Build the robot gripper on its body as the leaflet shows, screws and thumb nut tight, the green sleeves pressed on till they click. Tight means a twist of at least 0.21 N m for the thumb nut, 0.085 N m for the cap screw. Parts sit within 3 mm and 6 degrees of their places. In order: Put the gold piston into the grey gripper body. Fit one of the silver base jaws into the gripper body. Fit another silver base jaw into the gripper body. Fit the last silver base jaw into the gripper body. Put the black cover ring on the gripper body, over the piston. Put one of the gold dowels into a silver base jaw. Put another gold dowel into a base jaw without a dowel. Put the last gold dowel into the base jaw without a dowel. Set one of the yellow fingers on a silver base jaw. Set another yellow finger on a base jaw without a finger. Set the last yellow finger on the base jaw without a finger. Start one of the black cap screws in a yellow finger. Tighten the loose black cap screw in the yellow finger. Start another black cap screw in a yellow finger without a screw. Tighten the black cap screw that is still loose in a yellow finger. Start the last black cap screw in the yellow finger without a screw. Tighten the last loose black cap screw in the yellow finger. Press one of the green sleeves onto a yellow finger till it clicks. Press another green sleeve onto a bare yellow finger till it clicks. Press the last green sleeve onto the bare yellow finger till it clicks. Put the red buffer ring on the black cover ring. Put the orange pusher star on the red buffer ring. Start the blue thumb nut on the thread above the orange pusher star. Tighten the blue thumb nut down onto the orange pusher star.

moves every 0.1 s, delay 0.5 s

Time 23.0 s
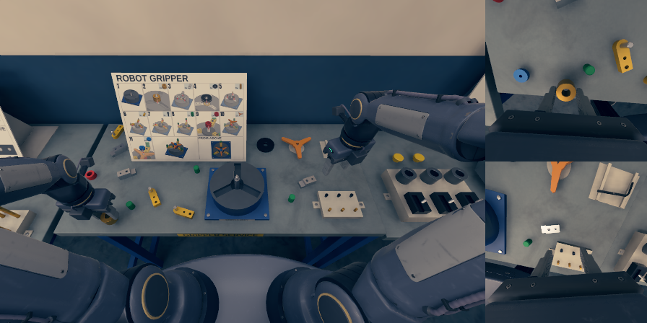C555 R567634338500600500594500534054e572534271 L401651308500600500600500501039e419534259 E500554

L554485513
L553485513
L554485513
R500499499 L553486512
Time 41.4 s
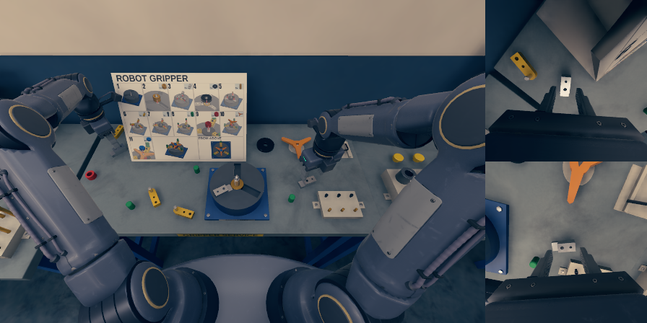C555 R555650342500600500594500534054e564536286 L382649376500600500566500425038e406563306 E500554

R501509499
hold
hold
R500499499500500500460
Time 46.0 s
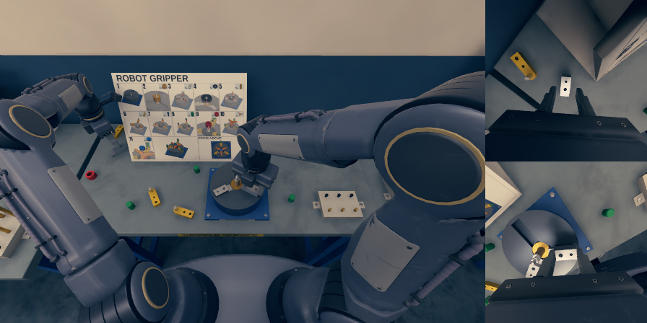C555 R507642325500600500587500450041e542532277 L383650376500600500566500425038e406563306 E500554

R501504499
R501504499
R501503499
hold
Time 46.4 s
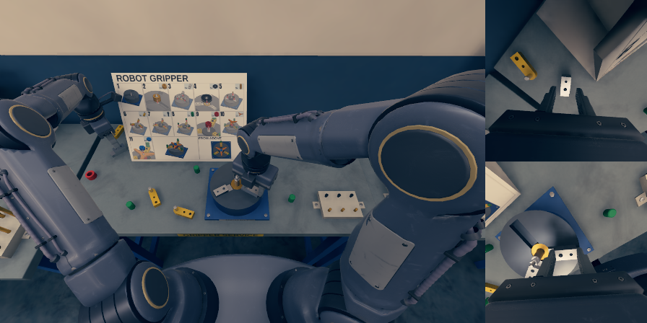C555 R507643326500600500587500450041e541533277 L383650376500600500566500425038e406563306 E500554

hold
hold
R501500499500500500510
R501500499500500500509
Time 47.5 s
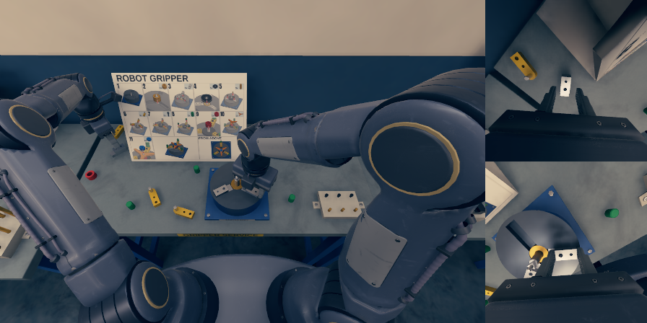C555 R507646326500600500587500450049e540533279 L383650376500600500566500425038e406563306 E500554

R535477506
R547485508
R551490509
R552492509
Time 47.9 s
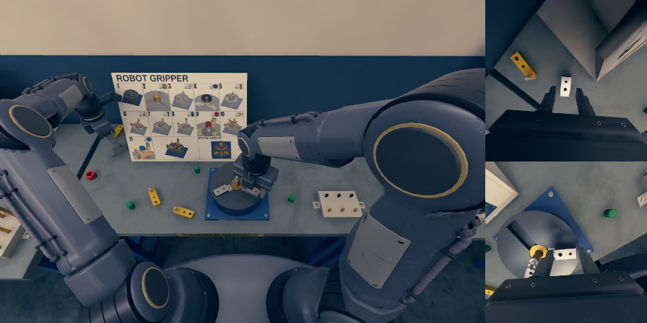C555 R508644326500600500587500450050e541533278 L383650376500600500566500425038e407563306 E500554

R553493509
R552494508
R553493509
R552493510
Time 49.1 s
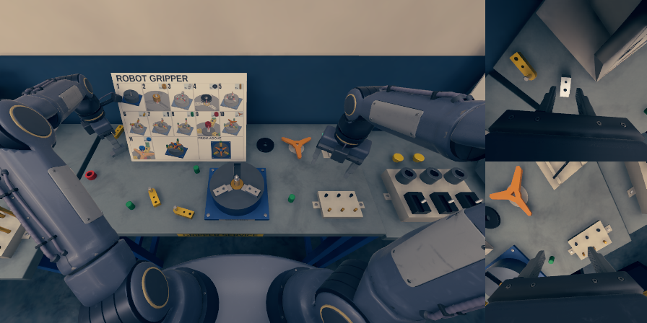C555 R564631337500600500587500450085e568532269 L382651376500600500567500425038e406563306 E500554

hold
L501499499500501500462
hold
hold
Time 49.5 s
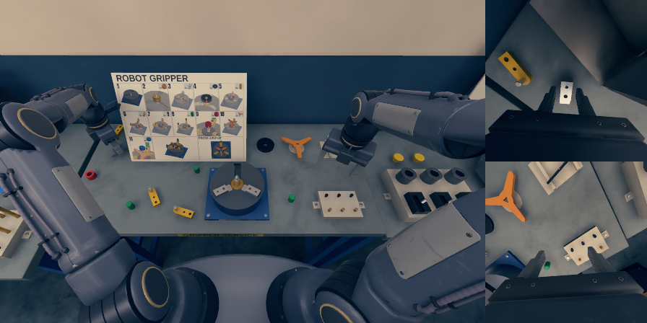C555 R567634338500600500587500450085e567532272 L382658376500600500566500425038e405566308 E500554

hold
hold
hold
hold
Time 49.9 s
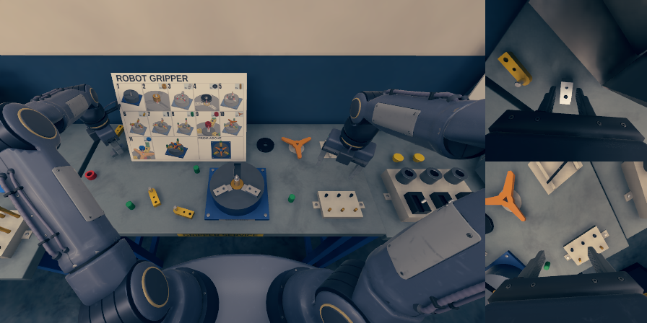C555 R567634338500600500587500450085e567532272 L382658376500600500566500425038e405567308 E500554

hold
hold
hold
L501485494500499500500
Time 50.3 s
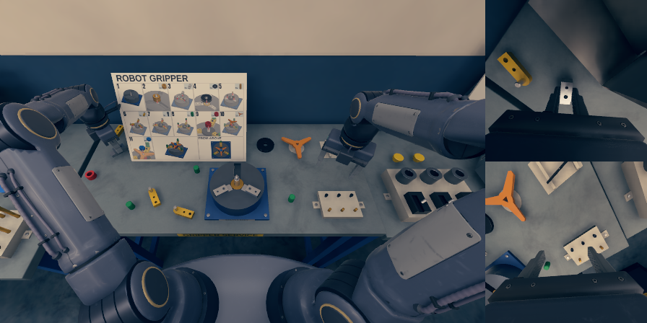C555 R567634338500600500587500450085e567532272 L382658376500600500566500425022e405567308 E500554

L503472487500497500500
L508471471501494500500
L516480457500491500500
L527487455500489500500
L539490463500488500500
L548492474499488500500
L553492482499488500500
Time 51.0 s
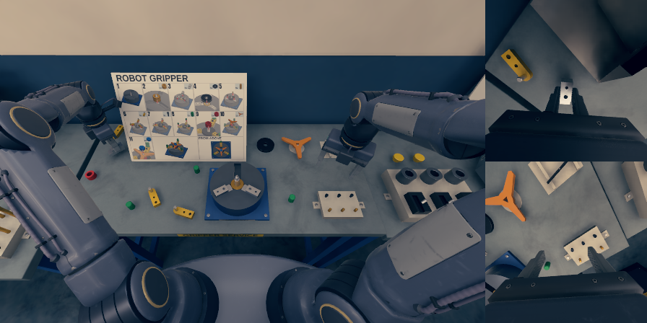C555 R567634338500600500587500450085e567532272 L382653373500600500567500426021e406563305 E500554

L555493489500489499500
L555493493500489499500
L556493495500489500500
L557493495500490500500
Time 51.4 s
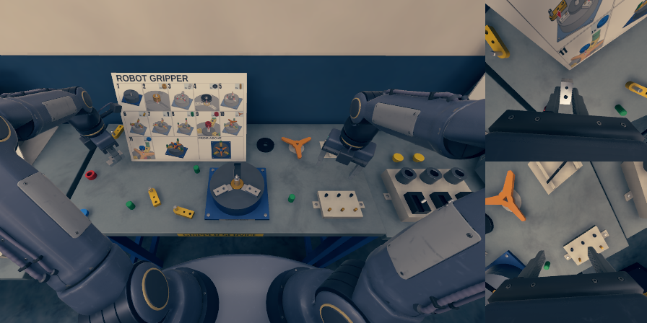C555 R567634338500600500587500450085e567532272 L393647357500600501578501437021e410548291 E500554

L556493495500490499500
L556493495500489499500
L555494495500489500500
L555494494500490500500
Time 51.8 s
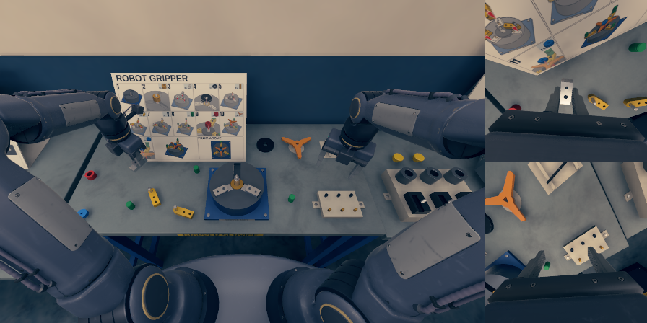C555 R567634338500600500587500450085e566532272 L416644352500600500587500451021e418542286 E500554

L556493494500490499500
L556493495500489499500
L554494496500489500500
L556494495500490500500
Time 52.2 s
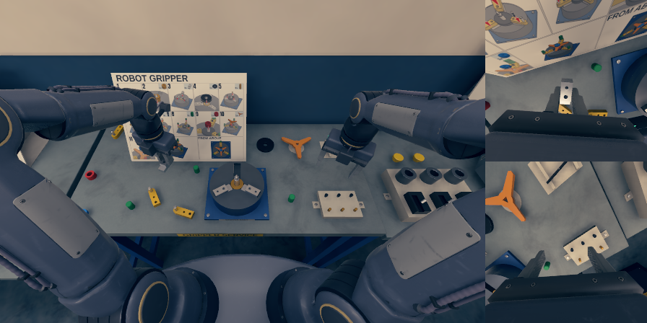C555 R567634338500600500587500450085e566532272 L440642350500600501594500466021e425539286 E500554

L555493494500490499500
L554494494500490499500
L541502496500492500500
L527509497500495500500
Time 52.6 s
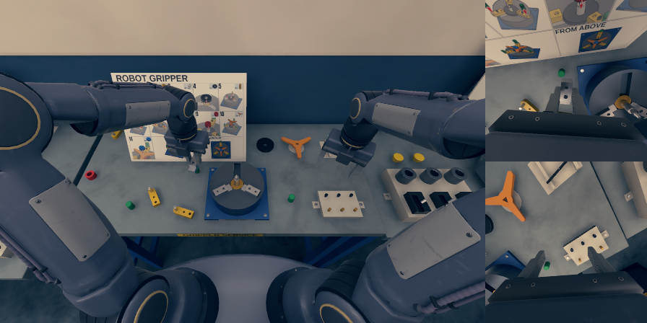C555 R567634338500600500587500450085e566532272 L463639348500600501598500480021e433538289 E500554

L514509498500497499500
L504505499
hold
hold
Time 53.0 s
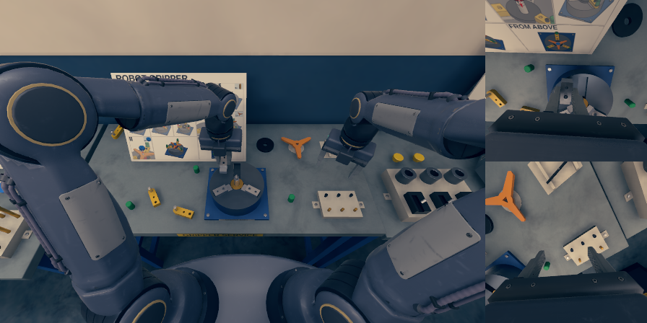C555 R567634338500600500587500450085e566532272 L487637347500600500600500496021e445539293 E500554

hold
hold
hold
L498499499
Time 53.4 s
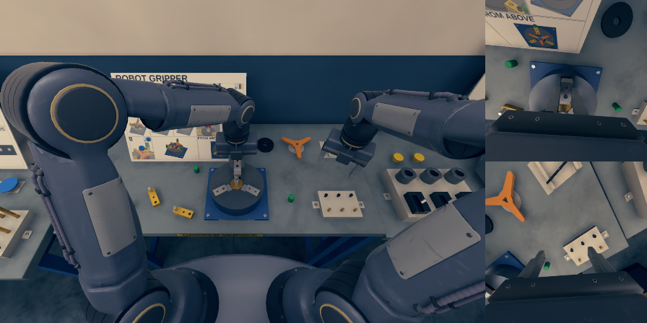C555 R567634338500600500587500450085e566532272 L495641346500600500600500501021e450540296 E500554

hold
L498499499
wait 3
L500500499
L500502499
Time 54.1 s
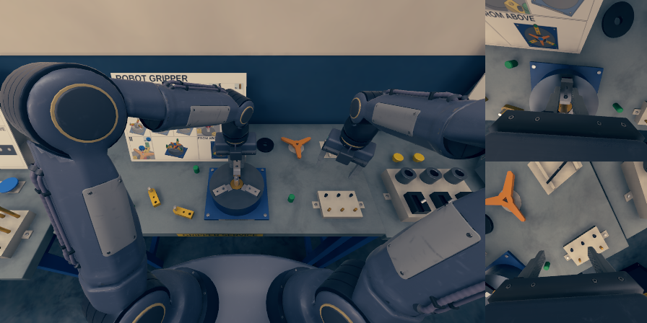C555 R567634338500600500587500450085e566532272 L494641346500600500600500501021e450540296 E500554

L499503499
L499503499
L499502499
L500502499
L499503499
L499504499
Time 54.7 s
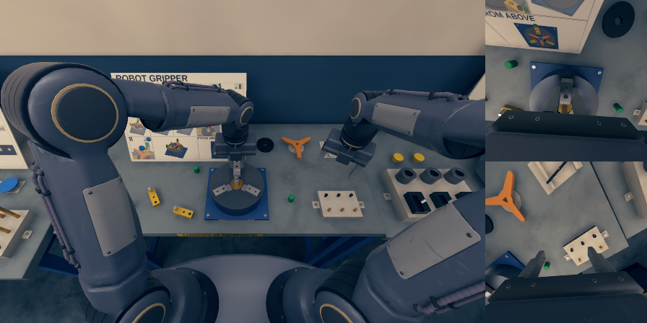C555 R567634338500600500587500450085e566532272 L494642346500600500600500501021e450541296 E500554

L499504499
L499504499
L499503499
hold
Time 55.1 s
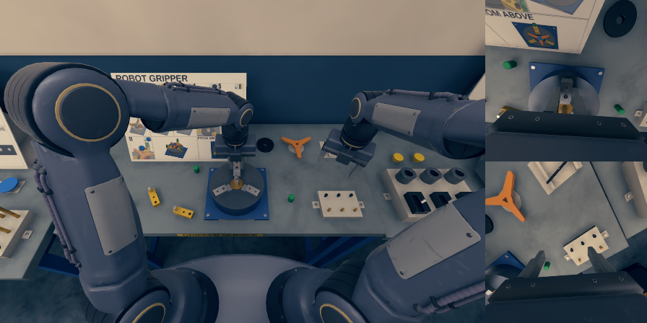C555 R567634338500600500587500450085e566532272 L494643346500600500600500501021e451541297 E500554

hold
L499500499500499500510
L499500499500499500509
hold
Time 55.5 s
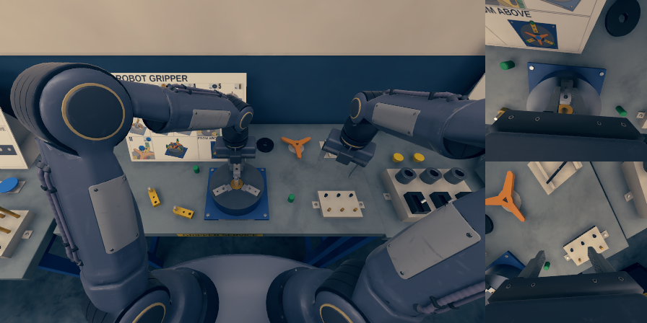C555 R567634338500600500587500450085e566532272 L494645346500600500600500500021e451541298 E500554

hold
R498498500 L500497499
R493492506 L498485499
R485487514 L494473497500499500507
R474494525 L476474492500495500500
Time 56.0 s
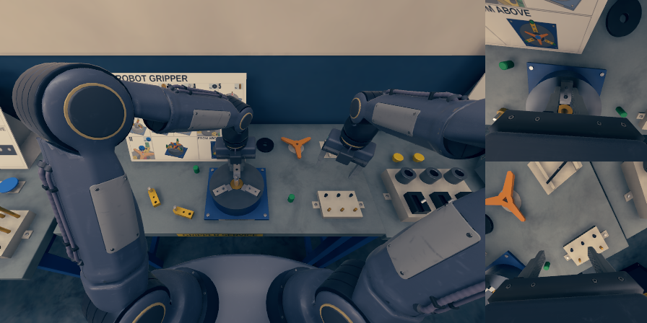C555 R567634338500600500587500450085e566532272 L494646346500600500600500501021e451542298 E500554

R466505533 L458483488500492500500
R462512538 L447490486500489500500
R461513538 L446493484500489500500
R462513537 L446494483500489500500
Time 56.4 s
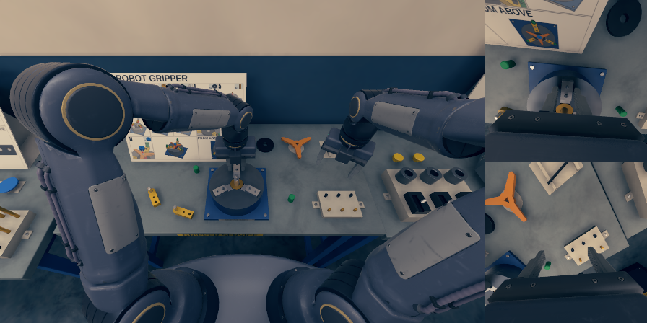C555 R566633339500600500587500450085e566532272 L493643346500600500600500501030e450541297 E500554

R464512536 L448494484500489501500
R463512538 L447494484500488501500
R463512537 L448494485499489500500
R463512537 L447494485499489500500
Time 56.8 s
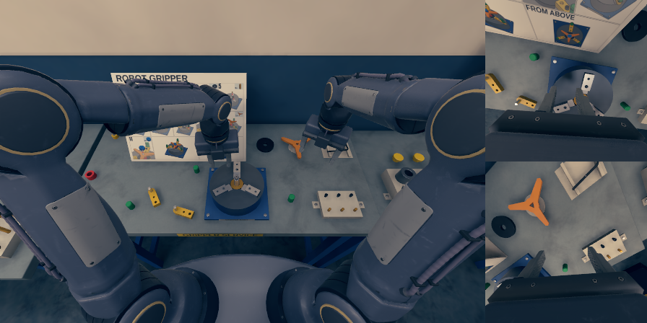C555 R553634352500600499587499450085e556535285 L479636342500600500599500512038e440536287 E500554

R466512535 L448494485500489501500
R474516528 L446494484500489501500
R484517516 L450496485500489501500
R493513507 L461502487500491501500
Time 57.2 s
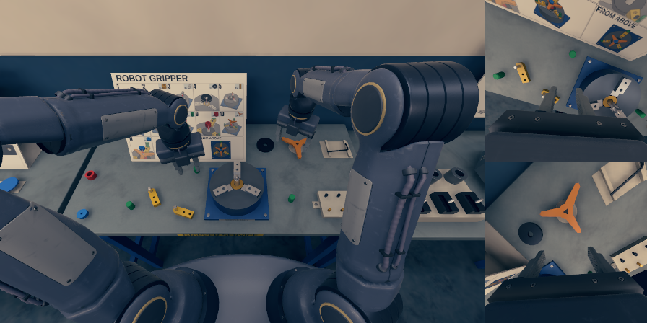C555 R537639368501600499587499450085e544543300 L457633335500600501596500528038e429534274 E500554

R499506502 L475509491500495500500
R501502500 L488509496500498500500
L496506499
hold
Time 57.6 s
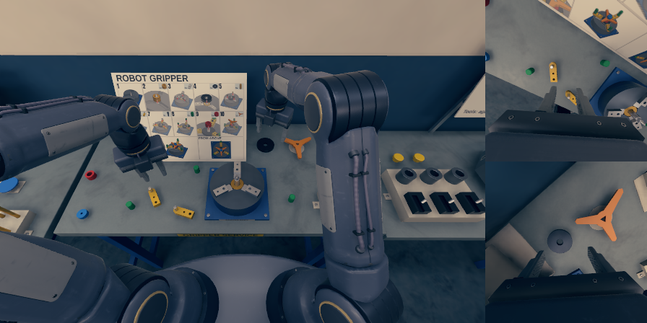C555 R523645382501600499587499450085e535554312 L434631329501600500590499543038e423533261 E500554

L501500499
hold
R501499499
hold
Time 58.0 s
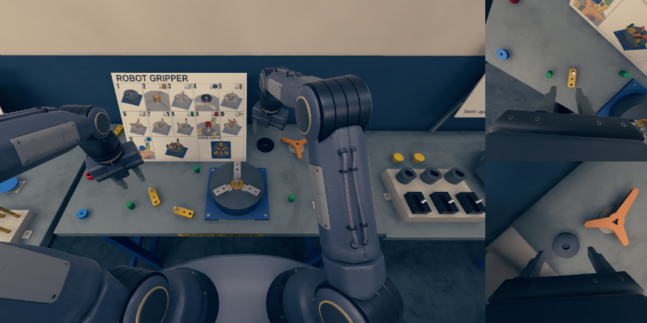C555 R521649385500600500587500450085e534557315 L422634325501600500586499551038e421534258 E500554

hold
L502499499
R502499499 L503499499
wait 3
R500508499
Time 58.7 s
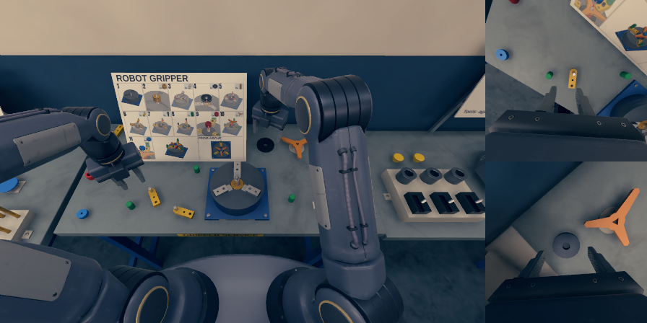C555 R521649385500600500587500450085e534557315 L422634325500600500586500551038e421534259 E500554

R500516499
R500520499
R500519499
R500517499
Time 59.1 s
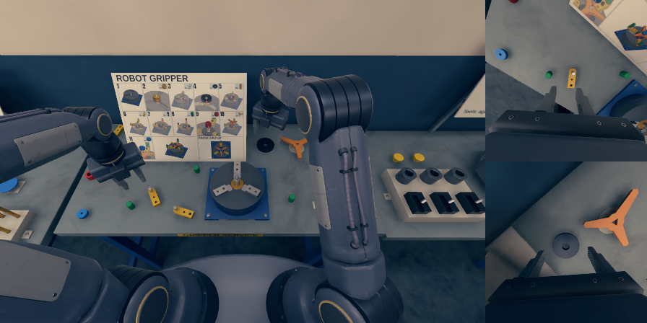C555 R522649385500600500587500450085e534557315 L422634325500600500586500551038e421534259 E500554

R501513499
R501508499
hold
hold
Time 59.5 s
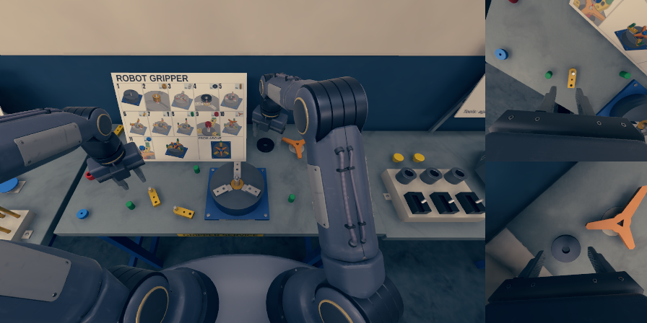C555 R521655385500600500587500450085e533559316 L422634325500600500586500551038e421534259 E500554

R501499499501500500460
R501499499501500500460
R501499499500500500460
hold
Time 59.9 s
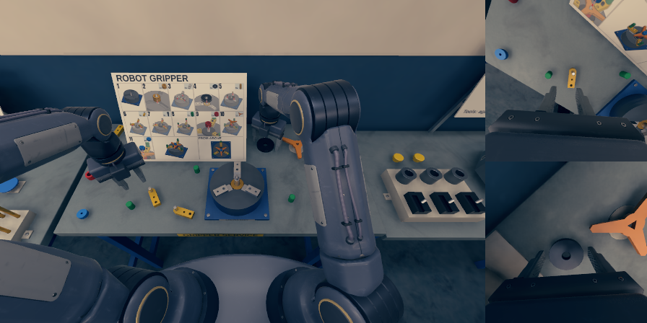C555 R521661384500600500587500450085e533561318 L422634325500600500586500551038e421534259 E500554

R501499499500500500460
R500499499500500500490
R500499499500500500490
R500499500500500500490
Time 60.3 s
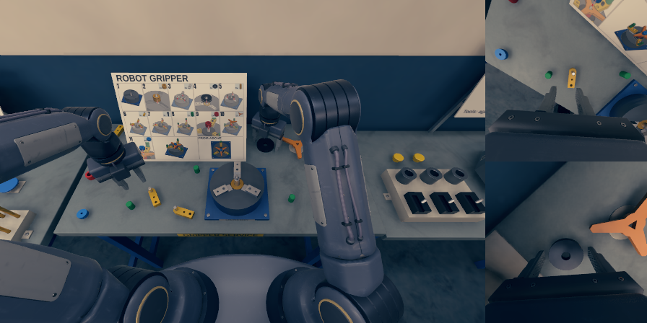C555 R521661384500600500587500450085e533561318 L422634325500600500586500551038e421534259 E500554

hold
R501499499
hold
hold
hold
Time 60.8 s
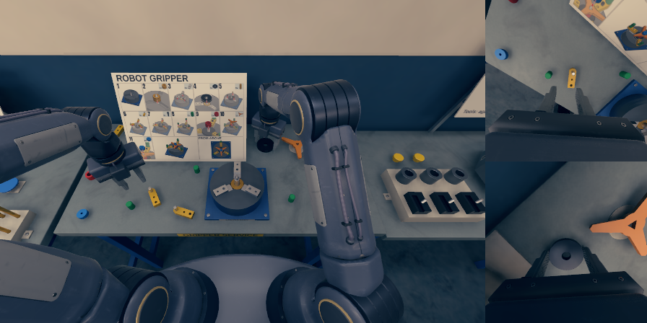C555 R521661384500600500587500450067e533561318 L422634325500600500586500551038e421534259 E500554

R501485499
R500470498
R499457493501498501500
R497454486500496500500
R495457475500494500500
R492465465500491500500
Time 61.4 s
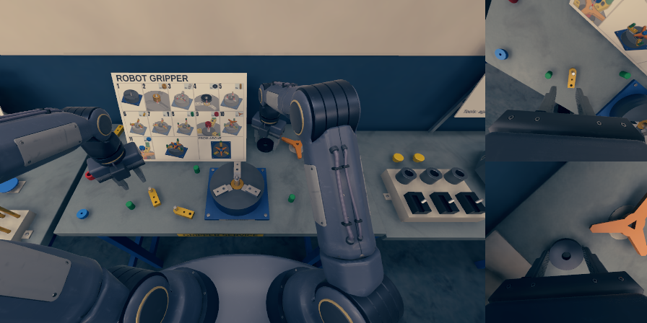C555 R521661384500600500587500450067e533561318 L422634325500600500586500551038e421534259 E500554

R489476456500489500500e504473465
R487484452499487500500e503476465
R483489451499487500500e505480468
R480490453499487500500
